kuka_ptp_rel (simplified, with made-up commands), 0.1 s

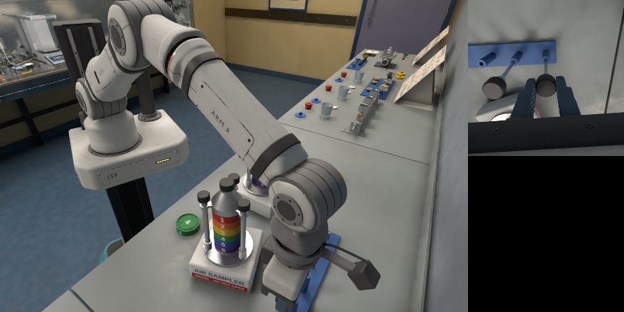R joints -12 54 63 0 63 -15, 737 145 177, 0 0 -100, 45 -89 0, 25. Torso joints 556. Base. Camera 896 -47 613, -72 42 -56, 51 86 0

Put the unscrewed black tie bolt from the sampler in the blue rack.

PTP_REL {A1 0.00, A2 -0.08, A3 0.13, A4 0.00, A5 -0.09, A6 0.01}
GRIP(39.7)
